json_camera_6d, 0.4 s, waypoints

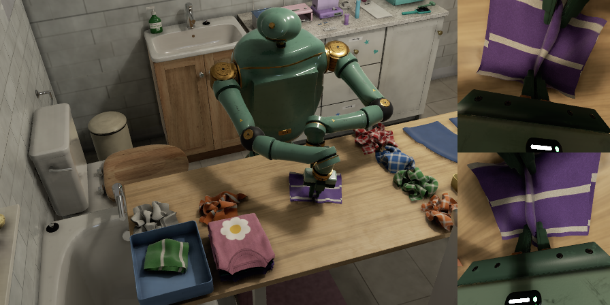R 317 152 1750, -6 64 76, 100 9 0, 13. L 333 92 1831, 6 89 46, -100 3 8, 3. Base. Camera 1243, -7 -78 -62
{"right": {"position": [0.317, 0.152, 1.750], "rotation": [0.067, -0.759, 0.648, 0.996, 0.092, 0.005], "gripper": 0.013}, "left": {"position": [0.333, 0.092, 1.831], "rotation": [-0.062, 0.463, -0.884, -0.996, 0.029, 0.084], "gripper": 0.003}, "base": [0.000, 0.000, 0.000]}

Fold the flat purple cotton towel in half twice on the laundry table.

{"right": {"position": [0.317, 0.153, 1.749], "rotation": [0.070, -0.754, 0.654, 0.995, 0.101, 0.010], "gripper": 0.009}, "left": {"position": [0.333, 0.092, 1.831], "rotation": [-0.061, 0.464, -0.884, -0.996, 0.029, 0.084], "gripper": 0.004}, "base": [0.000, 0.000, 0.000]}
